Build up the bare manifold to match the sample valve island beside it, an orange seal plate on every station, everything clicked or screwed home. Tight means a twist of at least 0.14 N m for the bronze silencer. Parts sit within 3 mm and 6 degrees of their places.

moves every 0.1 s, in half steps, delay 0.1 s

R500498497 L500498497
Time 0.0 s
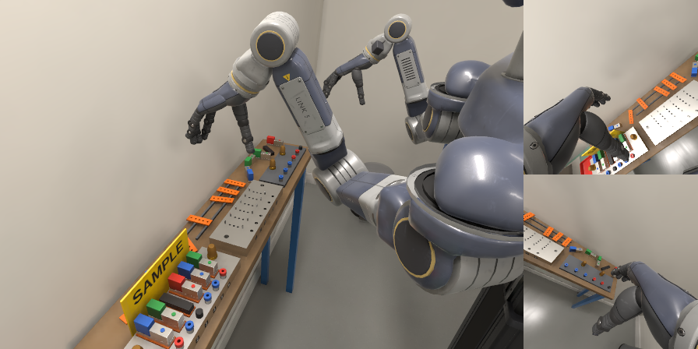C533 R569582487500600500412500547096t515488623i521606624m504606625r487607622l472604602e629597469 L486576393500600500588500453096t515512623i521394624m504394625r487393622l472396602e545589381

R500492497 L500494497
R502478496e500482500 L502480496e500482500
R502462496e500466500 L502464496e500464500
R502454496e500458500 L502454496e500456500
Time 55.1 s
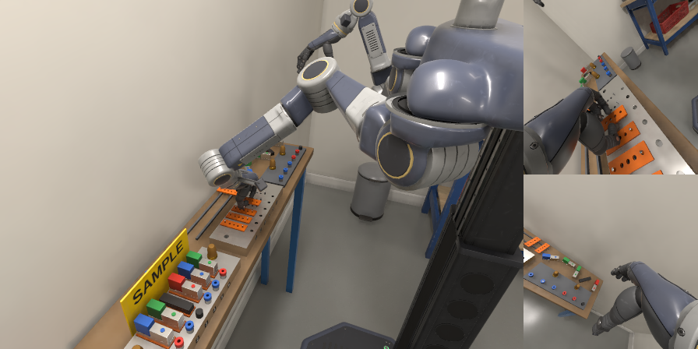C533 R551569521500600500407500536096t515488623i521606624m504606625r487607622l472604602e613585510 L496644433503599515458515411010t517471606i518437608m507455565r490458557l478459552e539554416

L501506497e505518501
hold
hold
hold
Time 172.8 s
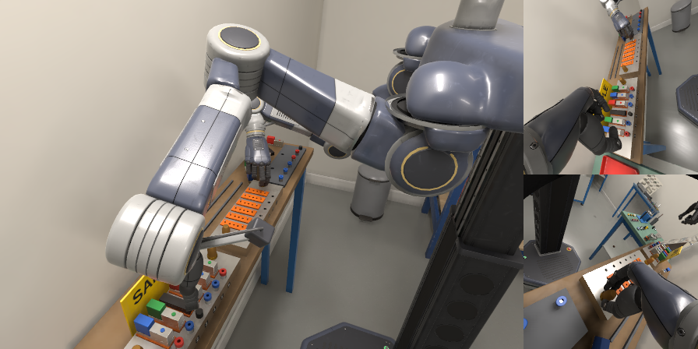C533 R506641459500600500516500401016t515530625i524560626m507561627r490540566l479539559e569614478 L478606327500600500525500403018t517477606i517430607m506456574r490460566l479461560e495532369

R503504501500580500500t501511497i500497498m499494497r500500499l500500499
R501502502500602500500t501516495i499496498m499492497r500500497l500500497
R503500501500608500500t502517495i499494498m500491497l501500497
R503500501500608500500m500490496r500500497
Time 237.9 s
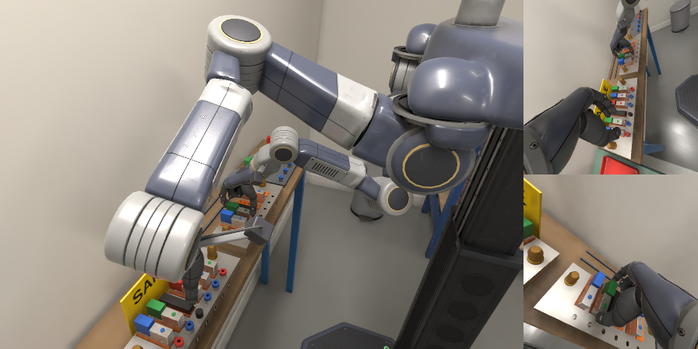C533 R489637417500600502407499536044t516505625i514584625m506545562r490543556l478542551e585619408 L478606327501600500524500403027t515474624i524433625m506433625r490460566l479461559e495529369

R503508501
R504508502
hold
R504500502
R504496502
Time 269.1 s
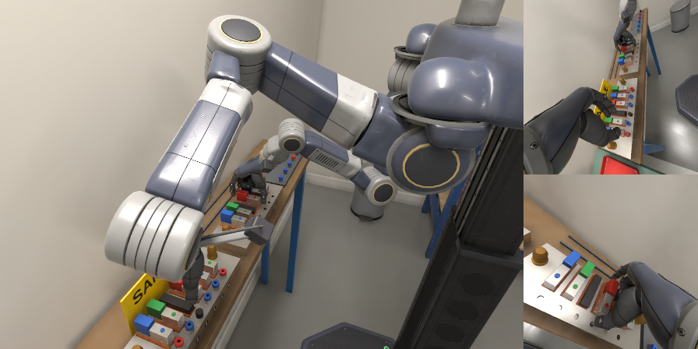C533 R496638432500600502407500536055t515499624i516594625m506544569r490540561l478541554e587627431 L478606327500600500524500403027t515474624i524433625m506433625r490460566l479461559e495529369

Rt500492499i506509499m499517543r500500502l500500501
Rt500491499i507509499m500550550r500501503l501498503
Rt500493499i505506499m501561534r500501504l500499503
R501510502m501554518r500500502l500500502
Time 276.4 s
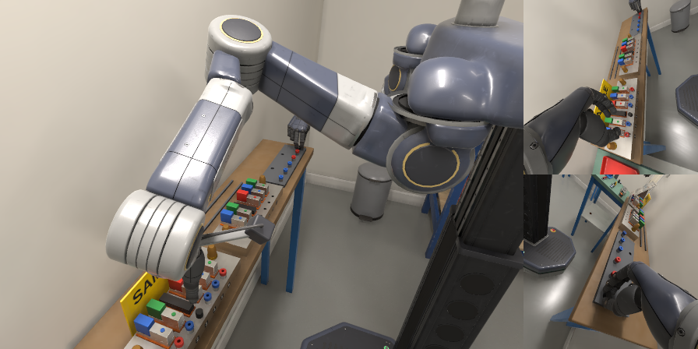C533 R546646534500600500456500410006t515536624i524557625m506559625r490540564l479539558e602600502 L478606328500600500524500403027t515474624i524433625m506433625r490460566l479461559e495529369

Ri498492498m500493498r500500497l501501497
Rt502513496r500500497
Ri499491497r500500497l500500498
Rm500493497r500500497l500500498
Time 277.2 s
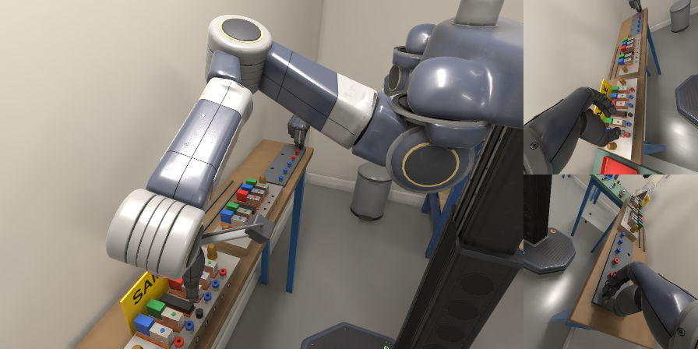C533 R546641533500600500456500410006t515536624i524556625m506558625r490541557l479541553e602600502 L478606328500600500524500403027t515474624i524433625m506433625r490460566l479461559e495529369

R487436452r499501499l500501498e533478513
R478456425500496500500e533486506
R470480402499494498500e529492502
R465494394499494498500r500502499e521496500
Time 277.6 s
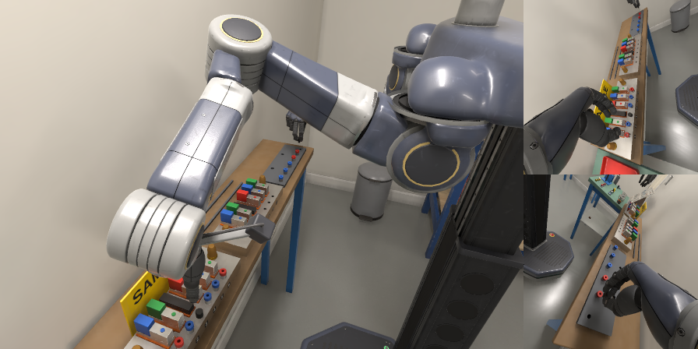C533 R541632518500600501459501409006t515536624i524556625m506558625r490542556l478542551e610596504 L478606328500600500524500403027t515474624i524433625m506433625r490460566l479461559e495529369

R465498394498494501500e506506494
R464498396498494501500e491518489
R463500399498494501500e481522488
R463500399498494501500e476522486
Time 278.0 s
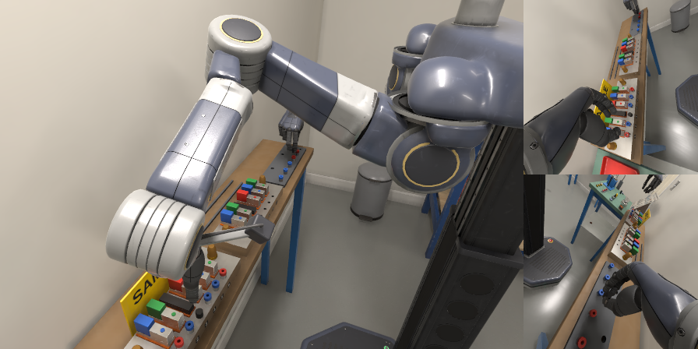C533 R532632496500600500464501407006t515536624i524556625m506558625r490543556l478542551e609599502 L478606328500600500524500403027t515474624i524433625m506433625r490460566l479461559e495529369

R466498400498496501500e472520488
R465498398498494501500e466518489
R464500396500494500500e458514492
R464498396501494502500e454512492
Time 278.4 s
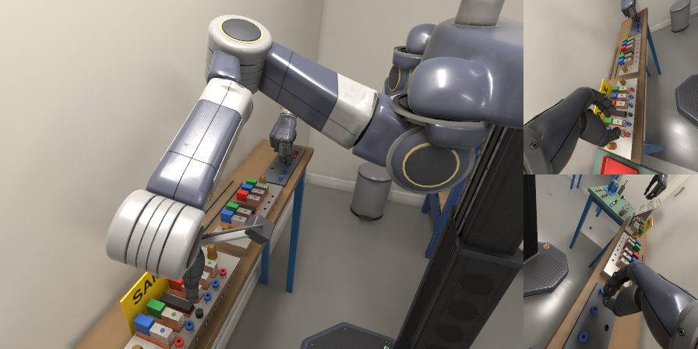C533 R524632473501600500468501405006t515536624i524556625m506558625r490543556l478542551e602603500 L478606328500600500524500403027t515474624i524433625m506433625r490460566l479461559e495529369

R466498395499494503500e451510491
R468498396498494501500e443514482
R469498398500494500500e439514477
R468496399e436506481
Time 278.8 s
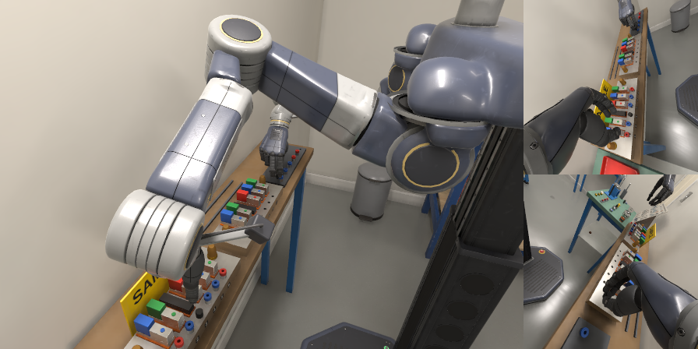C533 R516631450500600500472501404006t515536624i524556625m506558625r490543556l478542551e589605496 L478606328500600500524500403027t515474624i524433625m506433625r490460566l479461559e495529369

R466498400498496501500e433498483
R466498400498494501500
R468502403499494503500
R471514417499494503500
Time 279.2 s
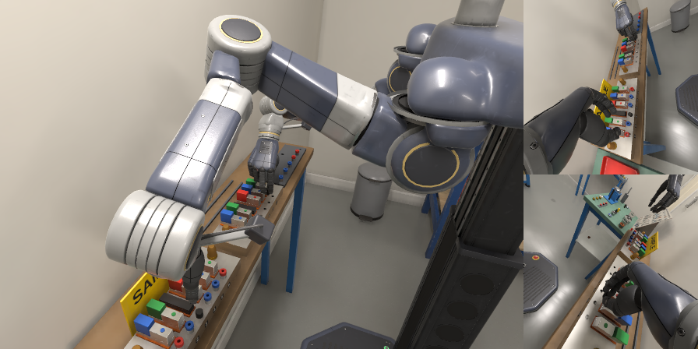C533 R509631428500600500476500403006t515536624i524556625m506558625r490543556l478542551e574605491 L478606328500600500524500403027t515474624i524433625m506433625r490460566l479461559e495529369

R479526438
R491530468
R501528493
R504518502
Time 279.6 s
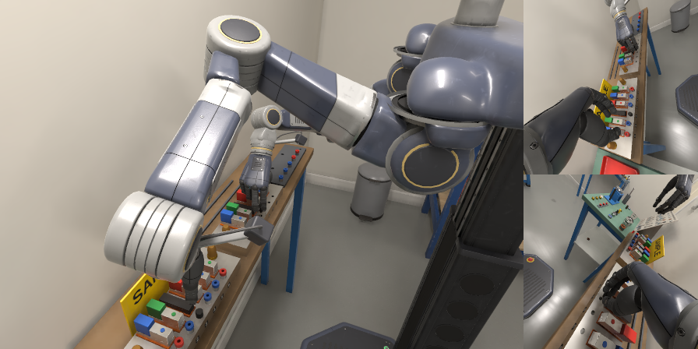C533 R505638420500600500478500403006t516536624i524556625m506558625r490543556l478542551e570606487 L478606327501600500524500403027t515474624i524433625m506433625r490460566l479461559e495529369

hold
hold
hold
hold
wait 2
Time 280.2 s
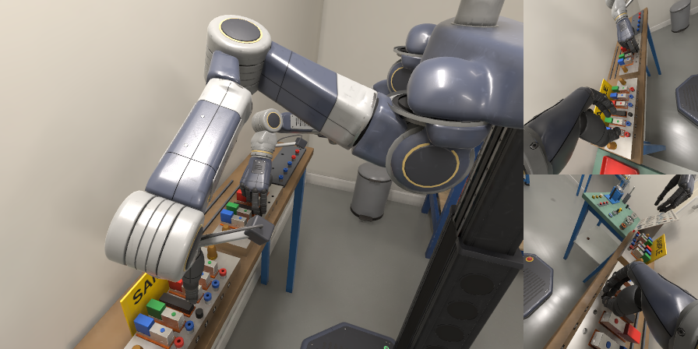C533 R506638420500600500477500403006t516536624i524556625m506558625r490543556l478542551e570607487 L478606327500600500524500403027t515474624i524433625m506433625r490460566l479461559e495529369

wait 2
R502498503
hold
Ri498494498m499493496
R503500501
hold
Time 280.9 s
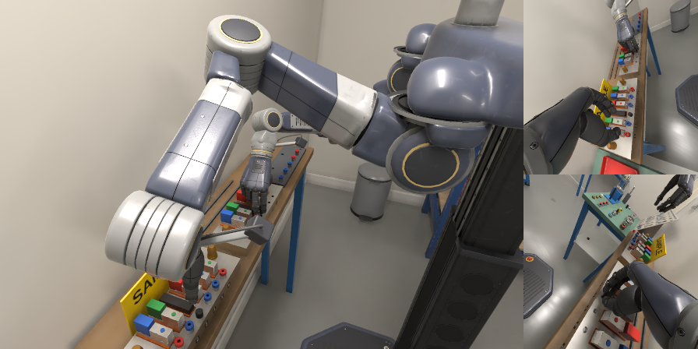C533 R506638420500600500477500403006t516536624i524556625m506558625r490543556l478542551e571607487 L478606327500600500524500403027t515474624i524433625m506433625r490460566l479461559e495529369

hold
R502502499
R501506497
R503508498
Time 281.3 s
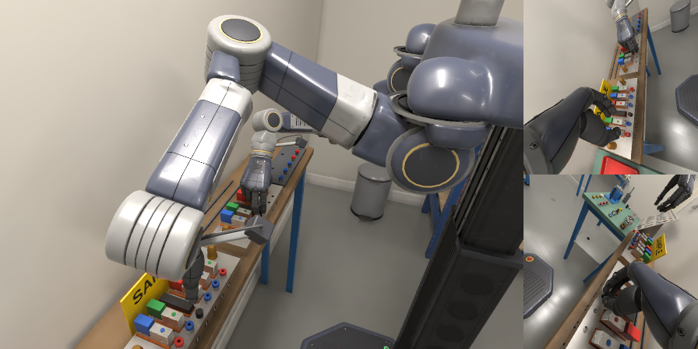C533 R505639420500600500477500403005t516536624i524556625m505558624r490543556l478542551e571607487 L478606327500600500524500403027t515474624i524433625m506433625r490460566l479461559e495529369

R504506500t500513495e498496504
R503504501
R502504499
hold
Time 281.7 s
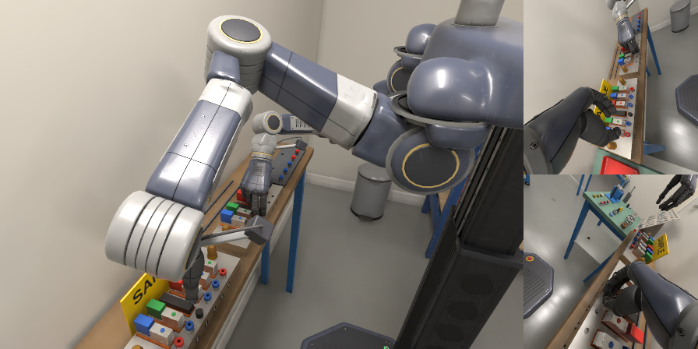C533 R506640420500600500477500403005t515536624i524556625m505558625r490543556l478542551e571607487 L478606327500600500524500403027t515474624i524433625m506433625r490460566l479461559e495529369

hold
hold
R501504502
R501510502
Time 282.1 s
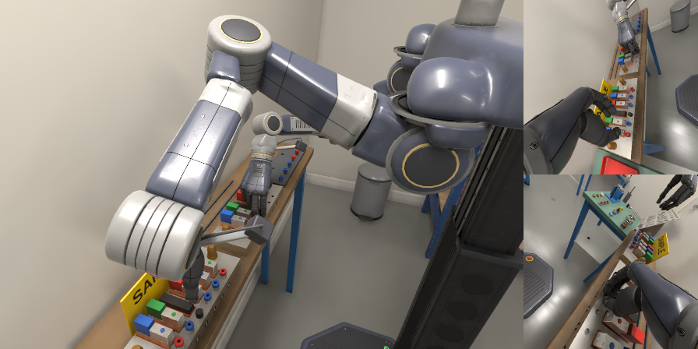C533 R506642420500600500478500403005t515536624i524556625m505558624r490543556l478542551e571607487 L478606327500600500524500403027t515474624i524433625m506433625r490460566l479461559e495529369

R502510499
R502508499
hold
Rt499513496m501495498
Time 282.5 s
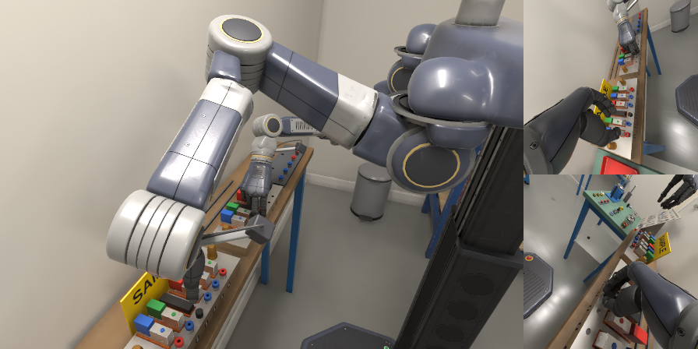C533 R506642420499600500477500403005t515536624i524556625m505558624r490543556l478542551e571608487 L478606328500600500524500403027t515474624i524433625m506433625r490460566l479461559e495529369

R502500499
R503494501
hold
hold
hold
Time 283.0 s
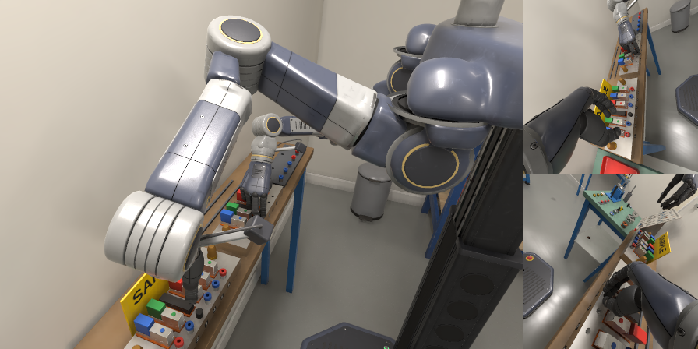C533 R506642420500600500477500403006t515536624i524556625m507558625r490543556l478542551e571608487 L478606327501600500524500403027t515474624i524433625m506433625r490460566l479461559e495529369

Rt500507498i499497499m500497499
R502498499t501500500i500499500m500499500
Rt500498500i500501500m500501500
Rt500497500i500503500m500503500
Rt499497500i500504500m500504500
